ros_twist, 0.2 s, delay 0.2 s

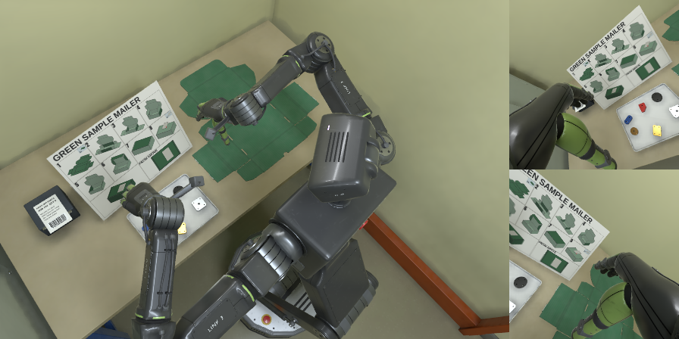R 424 35 335, 0 0 -100, 100 0 0, 96, tips 15 -12 123, 21 106 124, 4 106 125, -13 107 122, -28 104 102. L 341 321 366, 0 0 -100, -100 0 0, 96, tips 15 12 123, 21 -106 124, 4 -106 125, -13 -107 122, -28 -104 102. Base. Camera -23 433 1280, 25 -37 -89, -71 -69 8

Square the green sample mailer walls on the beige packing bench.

right_twist: {linear: {x: -0.002, y: 0.001, z: 0.001}, angular: {x: 0.00, y: 0.00, z: 0.00}}
right_gripper: {position: 0.096}
right_thumb: {thumb_x: 0.000, thumb_y: 0.000, thumb_z: 0.000}
right_index: {index_x: 0.000, index_y: 0.000, index_z: 0.000}
right_middle: {middle_x: 0.000, middle_y: 0.000, middle_z: 0.000}
right_ring: {ring_x: 0.000, ring_y: 0.000, ring_z: 0.000}
right_little: {little_x: 0.000, little_y: 0.000, little_z: 0.000}
left_twist: {linear: {x: -0.003, y: 0.001, z: 0.000}, angular: {x: 0.00, y: 0.00, z: 0.00}}
left_gripper: {position: 0.096}
left_thumb: {thumb_x: 0.000, thumb_y: 0.000, thumb_z: 0.000}
left_index: {index_x: 0.000, index_y: 0.000, index_z: 0.000}
left_middle: {middle_x: 0.000, middle_y: 0.000, middle_z: 0.000}
left_ring: {ring_x: 0.000, ring_y: 0.000, ring_z: 0.000}
left_little: {little_x: 0.000, little_y: 0.000, little_z: 0.000}
cmd_vel: {linear: {x: -0.132, y: -0.068}, angular: {z: -0.48}}
